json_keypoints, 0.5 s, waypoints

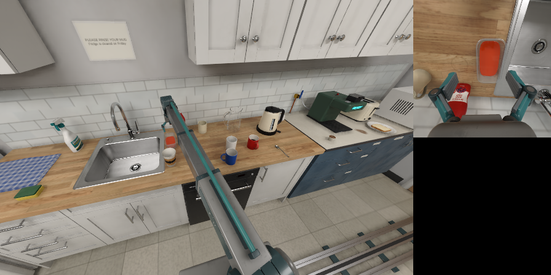R 934 191 152, 0 0 -100, -12 99 0, 96. Camera 39 149 748, 76 -20 -61, -25 -97 0
{"arm": {"points": [934.3, 190.5, 272.1, 940.9, 133.1, 152.0, 927.3, 248.3, 152.2]}}

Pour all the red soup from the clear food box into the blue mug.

{"arm": {"points": [956.4, 222.1, 233.9, 959.9, 164.5, 113.8, 952.6, 280.2, 114.0]}}
